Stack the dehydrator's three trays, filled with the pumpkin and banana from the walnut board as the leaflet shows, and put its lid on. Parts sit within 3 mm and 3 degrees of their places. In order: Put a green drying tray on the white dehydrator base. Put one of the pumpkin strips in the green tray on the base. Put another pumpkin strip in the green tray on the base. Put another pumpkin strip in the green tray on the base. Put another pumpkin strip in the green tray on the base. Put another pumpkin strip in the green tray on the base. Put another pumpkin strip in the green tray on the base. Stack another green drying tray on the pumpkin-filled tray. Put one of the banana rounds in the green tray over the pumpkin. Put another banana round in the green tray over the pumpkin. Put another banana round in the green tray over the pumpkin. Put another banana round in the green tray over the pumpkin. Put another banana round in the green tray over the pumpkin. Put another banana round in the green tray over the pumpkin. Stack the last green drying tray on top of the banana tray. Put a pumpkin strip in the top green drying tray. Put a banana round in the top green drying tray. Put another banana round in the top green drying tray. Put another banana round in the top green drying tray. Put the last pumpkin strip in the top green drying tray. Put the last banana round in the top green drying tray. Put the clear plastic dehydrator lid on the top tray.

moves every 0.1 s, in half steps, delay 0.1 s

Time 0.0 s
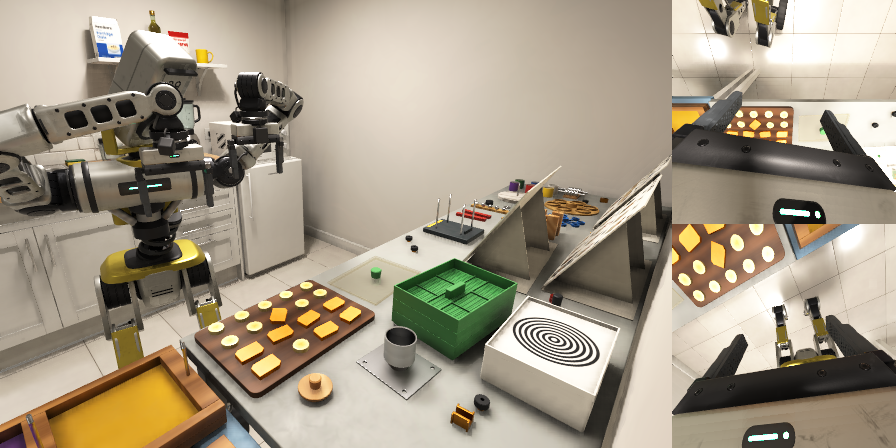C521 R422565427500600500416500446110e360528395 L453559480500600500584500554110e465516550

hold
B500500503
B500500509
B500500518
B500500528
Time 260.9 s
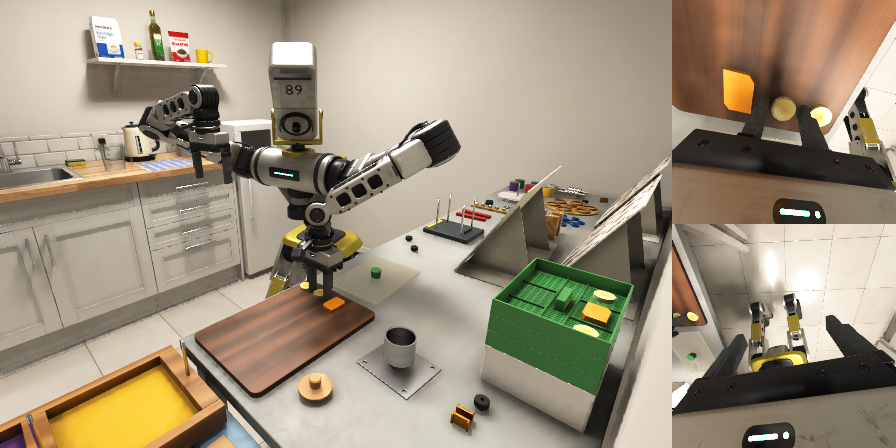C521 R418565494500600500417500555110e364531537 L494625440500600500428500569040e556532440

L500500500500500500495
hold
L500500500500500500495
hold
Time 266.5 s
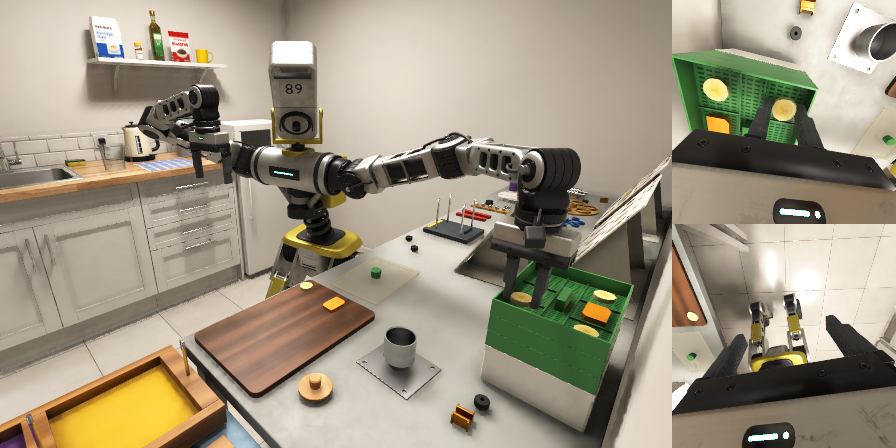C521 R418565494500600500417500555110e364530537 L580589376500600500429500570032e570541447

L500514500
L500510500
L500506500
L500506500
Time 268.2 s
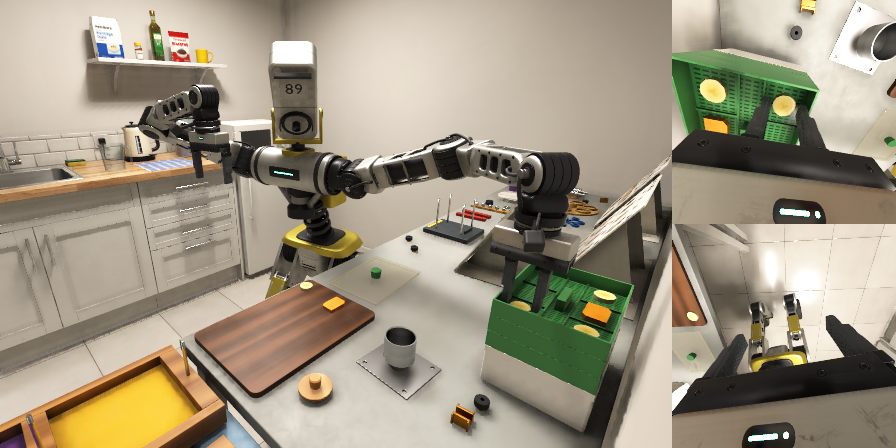C521 R418565494500600500417500555110e364530537 L580588376500600500429500570036e569540447

L499466498
L497468502500500500503
L484476512
L471484524500500500503
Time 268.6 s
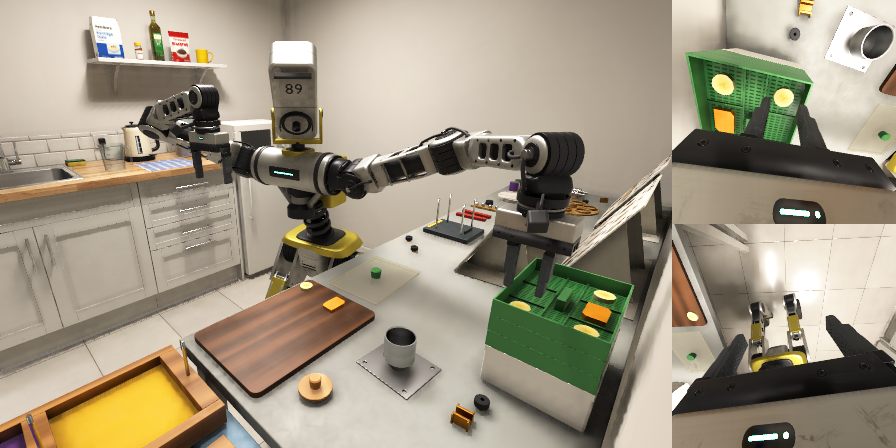C521 R418565494500600500417500555110e364530537 L579580377500600500429500570039e569537448

L454490536
L442496543
L431504548
L422512553e531522529
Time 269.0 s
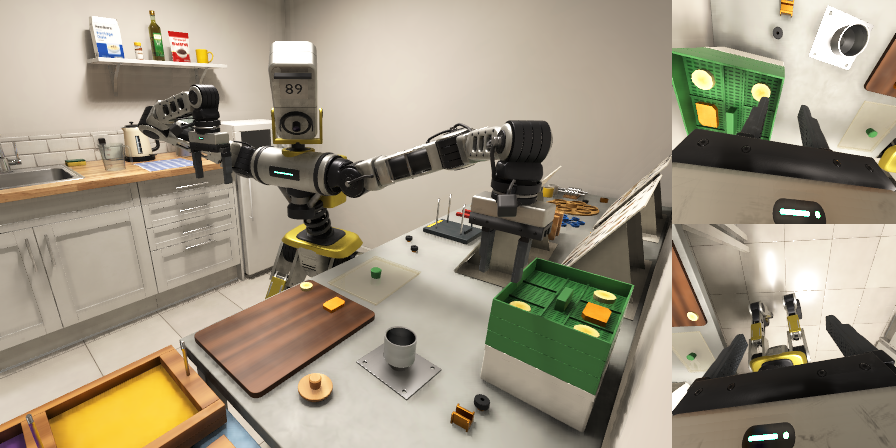C521 R418565494500600500417500555110e364530537 L567579386500600499429501570042e576538456

L419518555503502500500
L420526554
L421532551
L421536548
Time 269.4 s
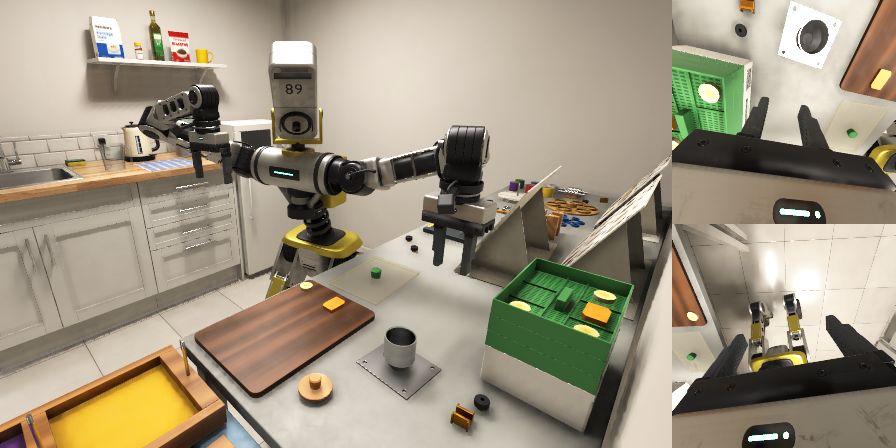C521 R418565494500600500417500555110e364530537 L551583396501600500429501571042e581541461

L424540549
L426542547
L424544546
L424546546501502502500
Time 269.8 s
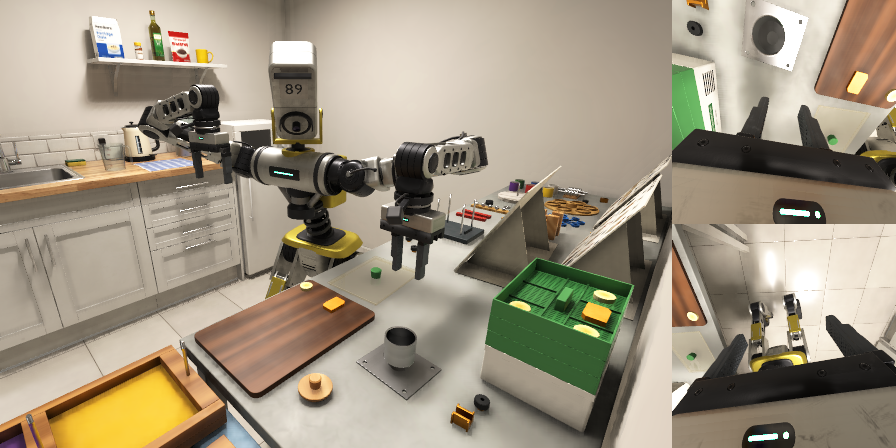C521 R418565494500600500417500555110e364530537 L535592406501600500429500571042e581543460

L424548546
L427548546
L430546547
L433542547e477492472
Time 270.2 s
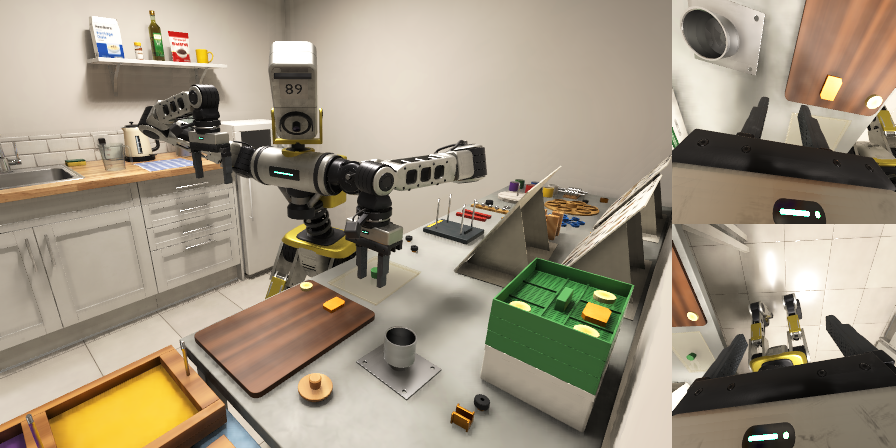C521 R418565494500600500417500555110e364530537 L518602416500600500430500571042e579548454

L437538546
L443536544
L456538535
L469542523
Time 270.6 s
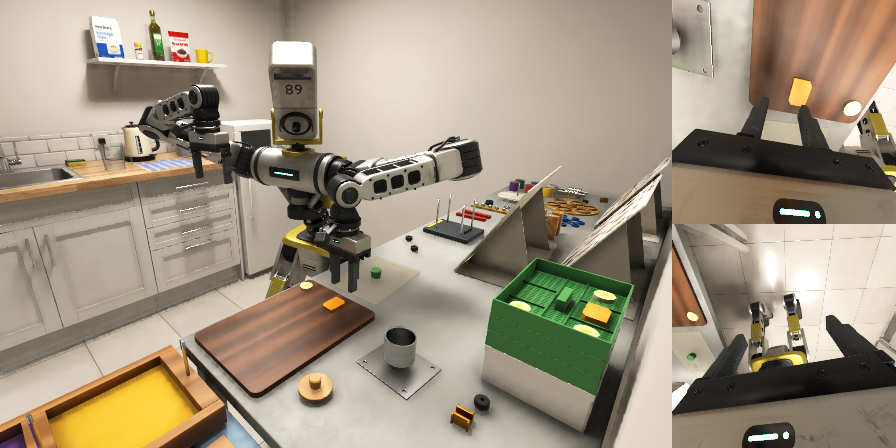C521 R418565494500600500417500555110e364530537 L506611426501600500430500571042e571540449

L484540509
L495536504
L500530500
L500526500
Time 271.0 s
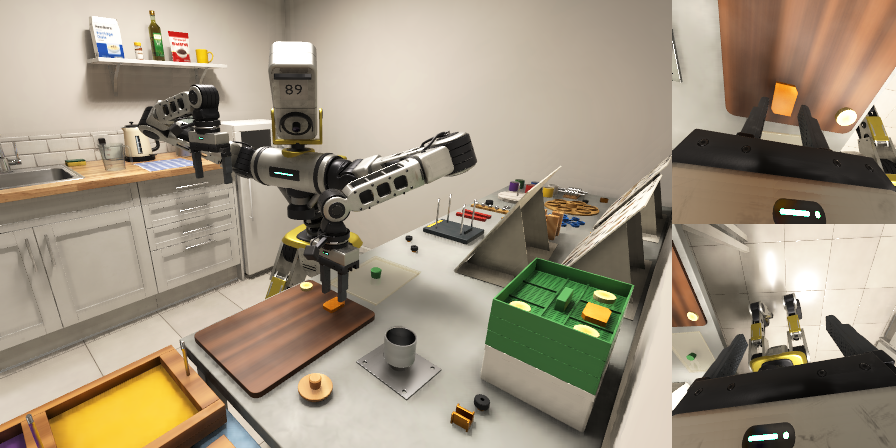C521 R418565494500600500417500555110e364531537 L503620429500600501430500571042e568539446

L500520500
L500516500
L502510499
L502508499
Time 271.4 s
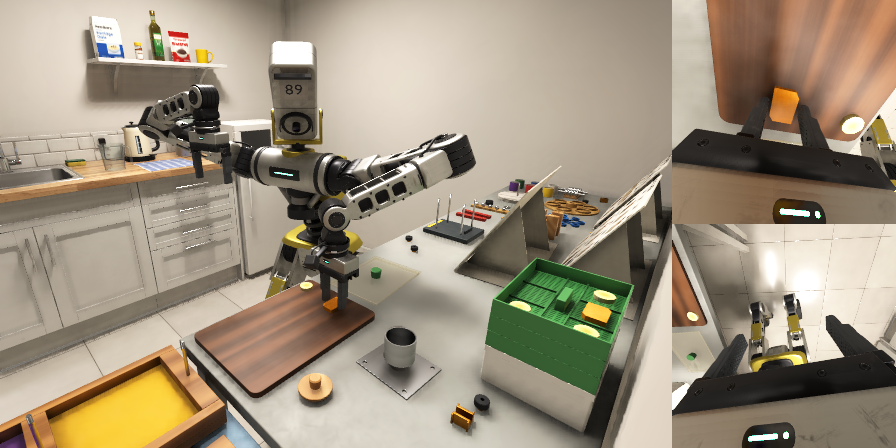C521 R418565494500600500417500555110e364531537 L503624429500600501430500571042e567540444

hold
hold
L500500500500500500495
hold
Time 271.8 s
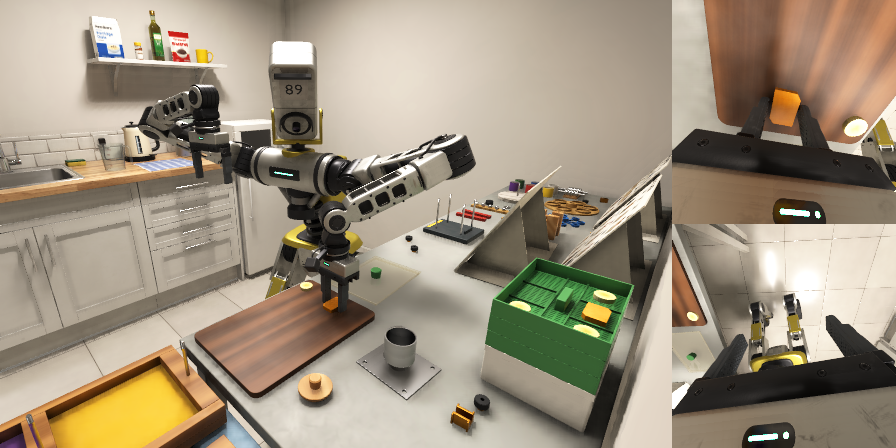C521 R418565494500600500417500555110e364531537 L503625429500600500430500571041e567540444

L500500500500500500495
hold
L500500500500500500495
hold
L499500498500500500495
hold
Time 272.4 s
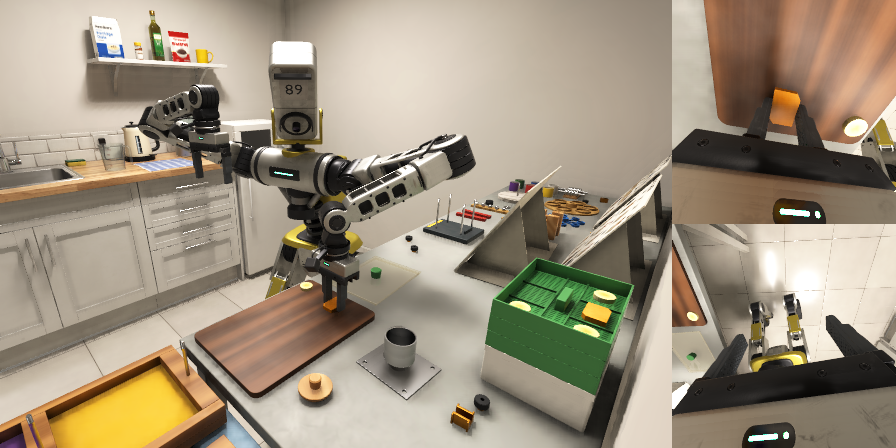C521 R418565494500600500417500555110e364531537 L503625428500600501430500571033e566540444

hold
L501500502500500500504
hold
L500498500
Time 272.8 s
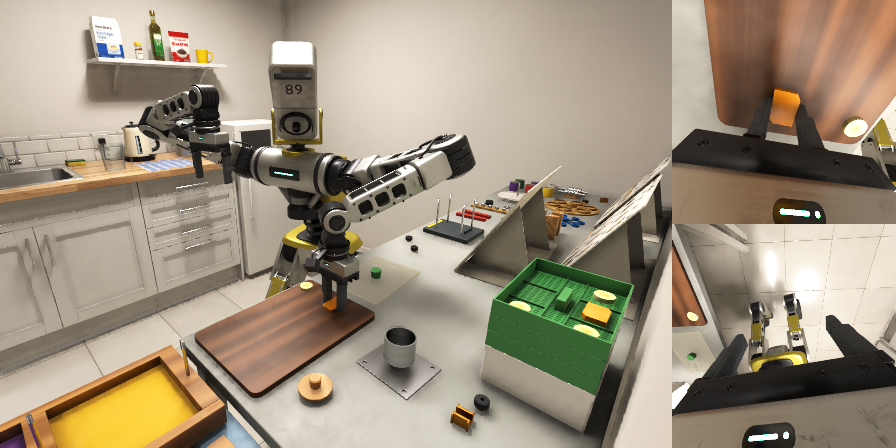C521 R418565494500600500417500555110e364531537 L503625428500600501430500571033e567540444

L500496500
L500494500
L498490501
L498484501
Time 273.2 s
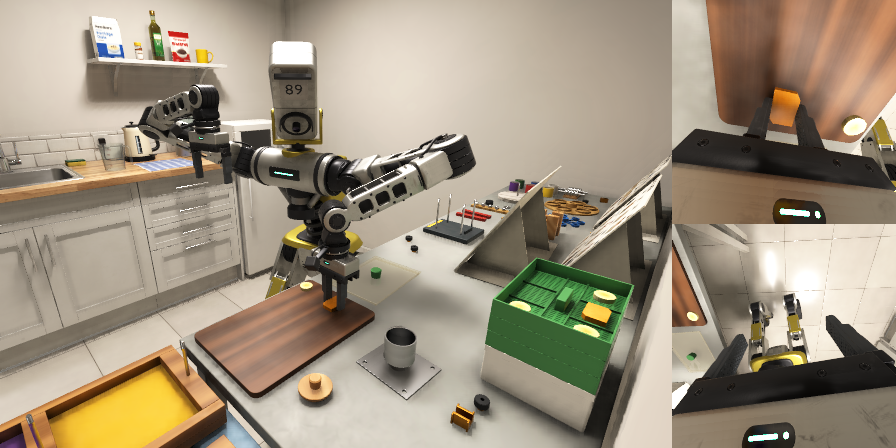C521 R418565494500600500417500555110e364531537 L503623429500600500430500571033e567540445

L500474500
L503468498
L512462493
L524458485
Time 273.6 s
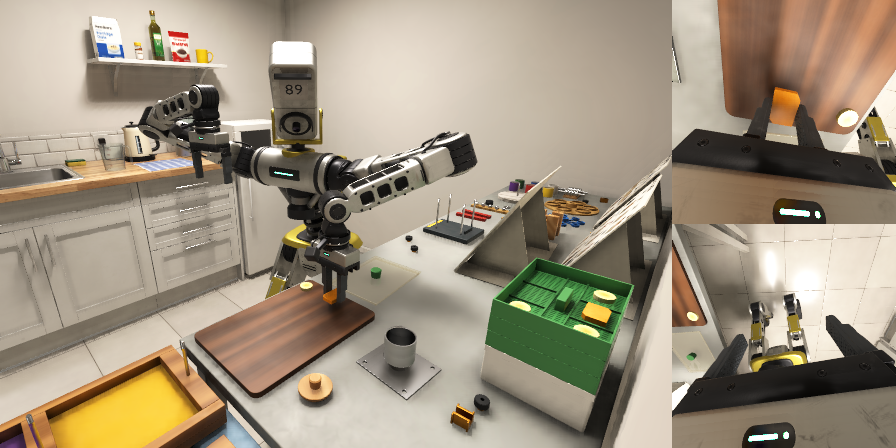C521 R418565494500600500417500555110e364531537 L504616428500600500430500571033e570540448

L535458477
L546462471
L552462469e533518531
L558462467e523484538
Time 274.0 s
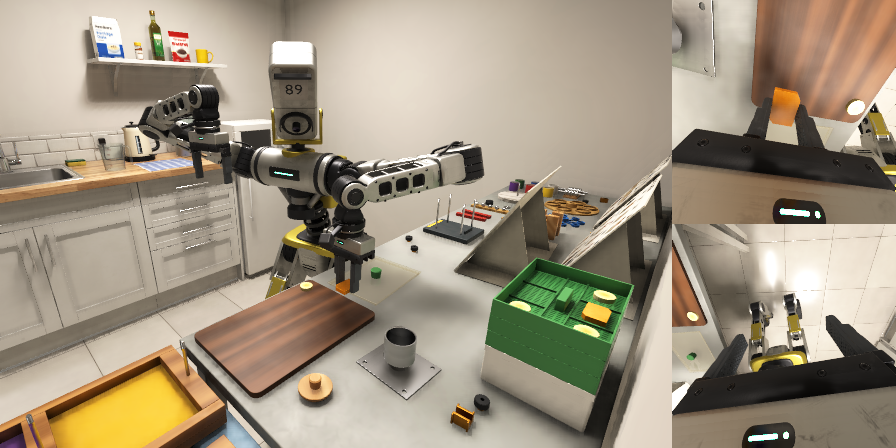C521 R418565494500600500417500555110e364530537 L513608422499600501430499571033e578546454

L565458467
L569456466499498498500
L572454469
L574454475
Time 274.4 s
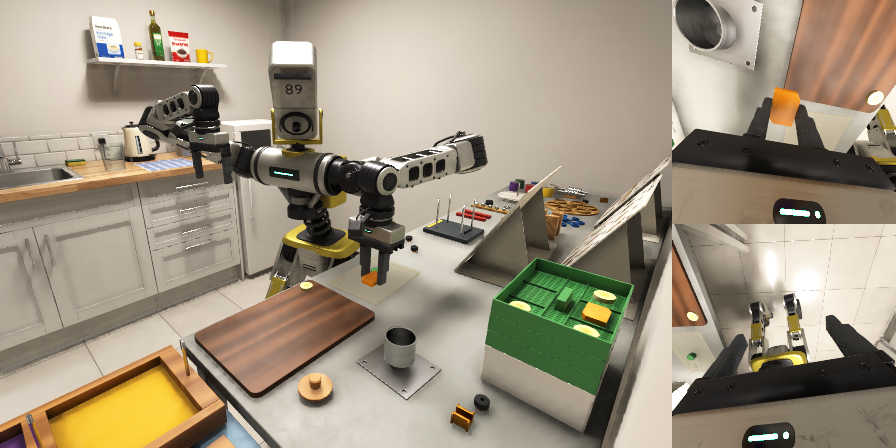C521 R418565494500600500417500555110e364531537 L528598415500600500429500571033e581539463

L573454478
L573456478
L575458477
L578462477
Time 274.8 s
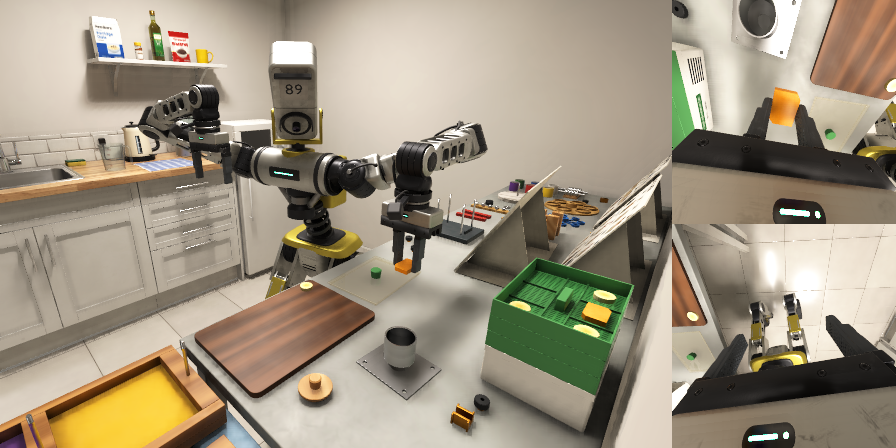C521 R418565494500600500417500555110e364531537 L546587410499600500429500571033e583535471

L579466476
L581470475
L581476475
L581480472
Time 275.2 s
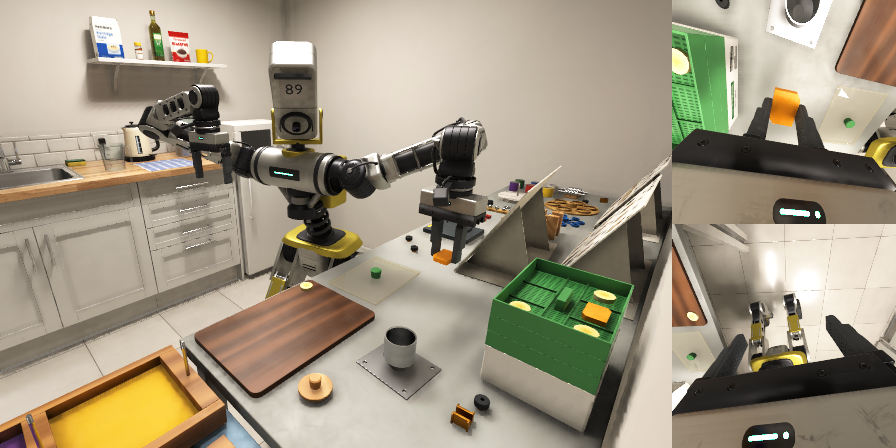C521 R418565494500600500417500555110e364531537 L561582405499600500429499571033e584534473

L583488468499498498500
L583496464
L577500463
L568502465
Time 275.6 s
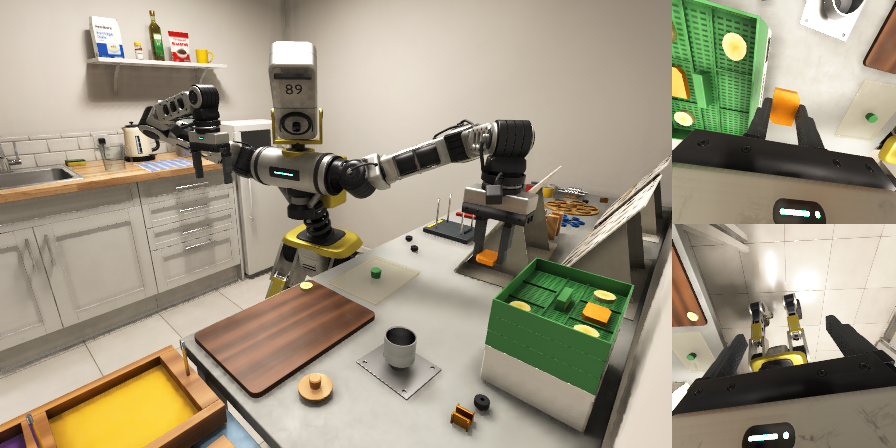C521 R418565494500600500417500555110e364531537 L581580397500600500429500570033e583537469

L557502466
L547504470
L537506476
L527508480
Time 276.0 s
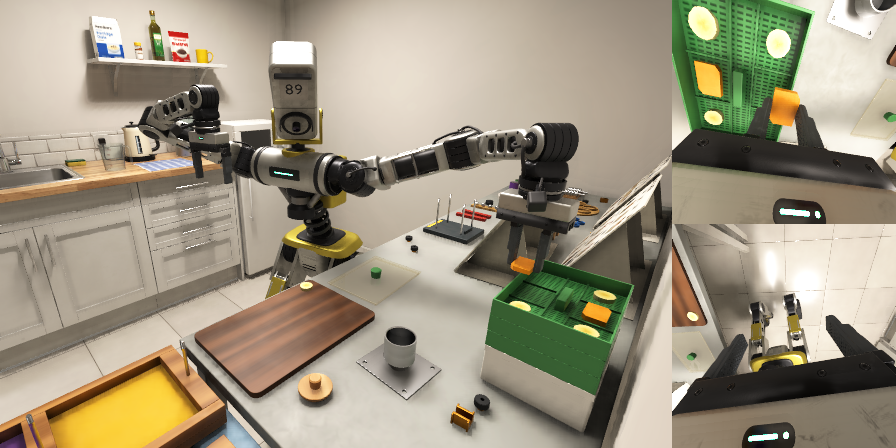C521 R418565494500600500417500555110e364530537 L590581391500600500429500570033e580540462

L517510485
L510508490
L505504494
hold
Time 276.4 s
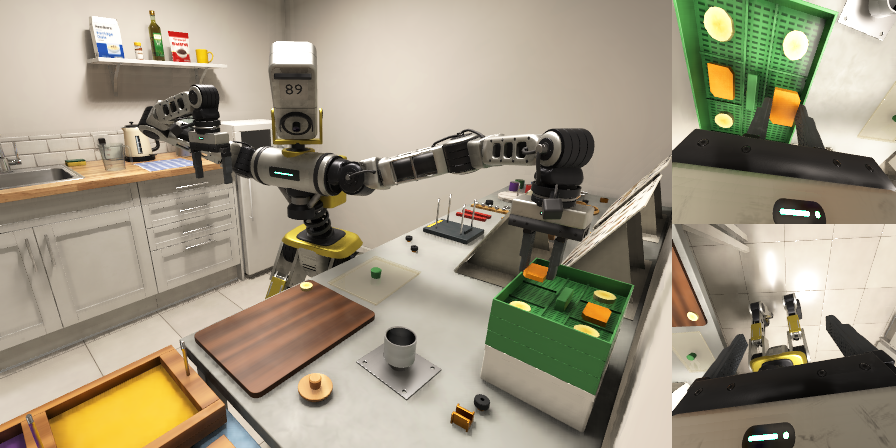C521 R418565494500600500417500555110e364530537 L593582389500600500429500570033e579541459

L500500500
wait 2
L500502500
L502506499
L502512499501500502500
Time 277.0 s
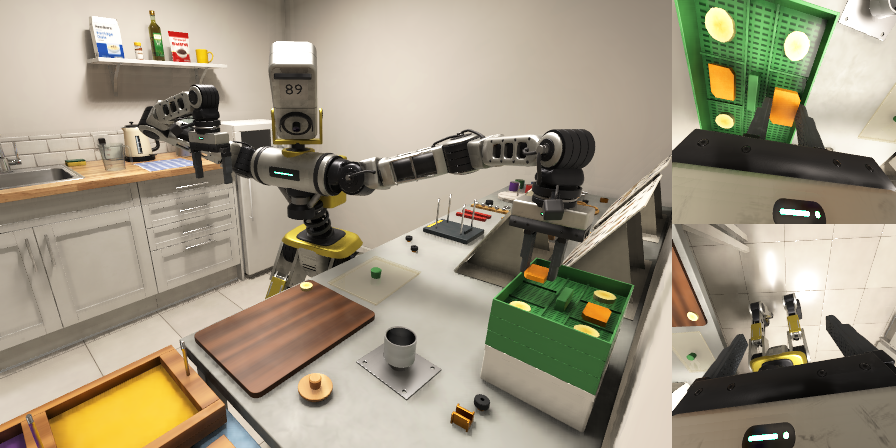C521 R418565494500600500417500555110e364530537 L593583389500600500429500570033e579541459

L500516500
L500518500
L500520500
L500520500
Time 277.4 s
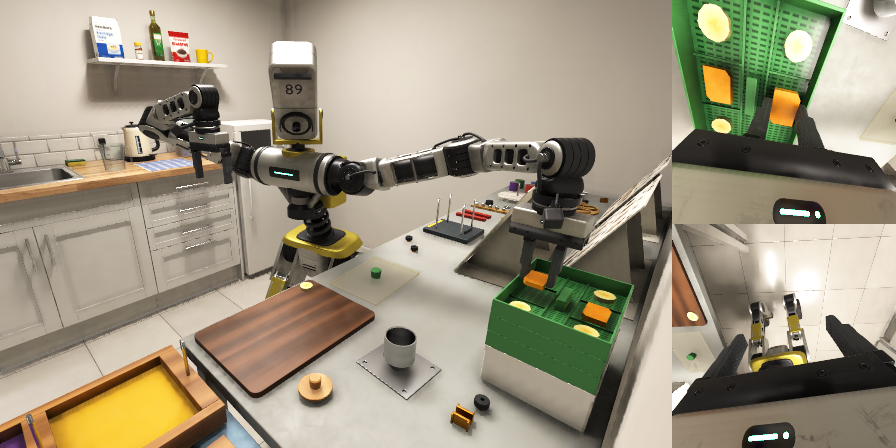C521 R418565494500600500417500555110e364530537 L593587389499600500429500570033e580543459

L500520500
L500516500
L500514500
L500512500
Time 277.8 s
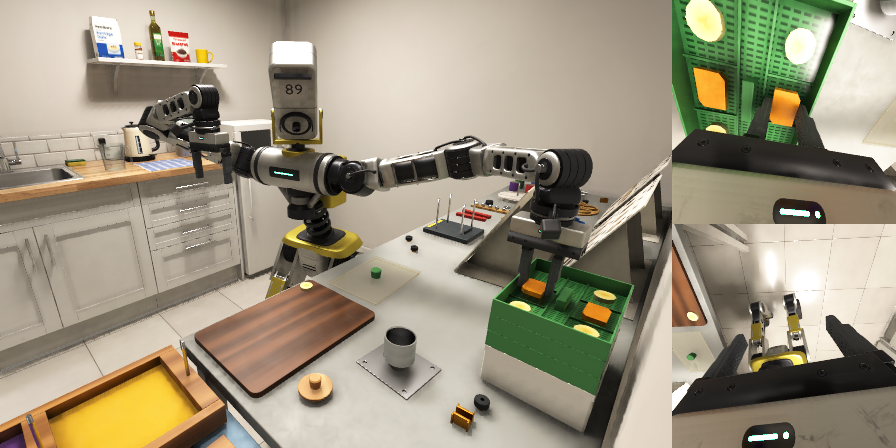C521 R418565494500600500417500555110e364530537 L593591389499600500429500570033e581544459

L500508500
L500506500
L500504500
hold
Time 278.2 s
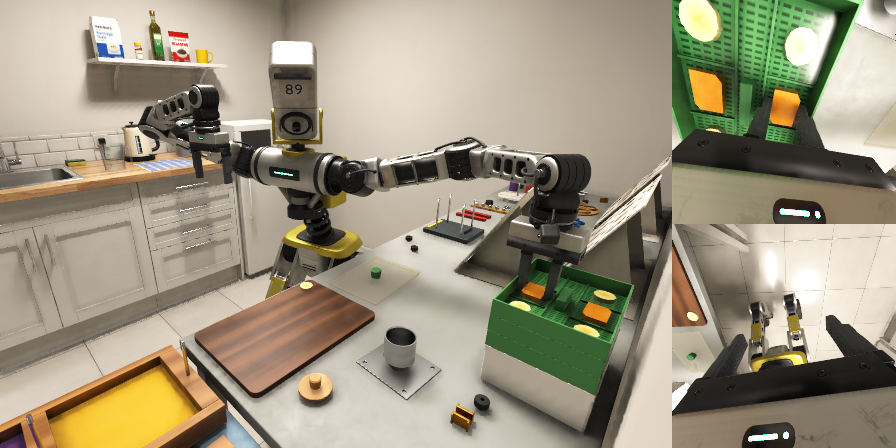C521 R418565494500600500417500555110e364530537 L593592389500600500429500570033e581545459

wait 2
L500502500500500500514
L500502500500500500504
L500500500
L500496500
